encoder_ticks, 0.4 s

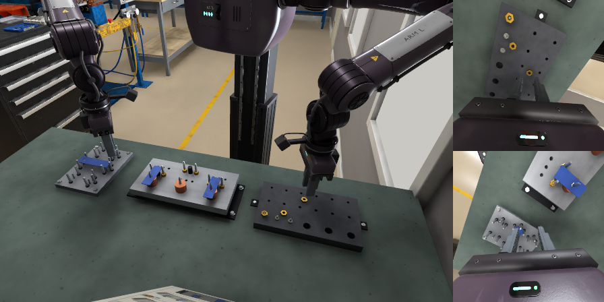R joints 98 40 -118 105 -66 0 12, 449 -178 115, 0 0 -100, 63 78 0, 40. L joints 87 86 -116 126 -65 -17 67, 297 337 77, 0 0 -100, -86 -50 0, 24. Torso joints 839. Base. Camera 824 395 571, -69 -38 -61, -49 87 0
3163,2503,706,3242,1296,2050,2190,40,3032,3023,725,3486,1304,1850,2813,24,839,0,0,2048

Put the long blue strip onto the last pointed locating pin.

3152,2562,718,3233,1282,2043,2304,40,3032,3022,725,3486,1304,1850,2813,24,839,0,0,2048
